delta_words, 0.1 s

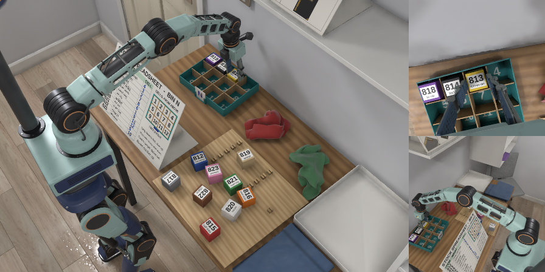R 72 1384 1360, 9 99 8, 68 0 -73, 53. Base. Camera 2251, -3 80 60, 100 4 0

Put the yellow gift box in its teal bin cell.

R up 7
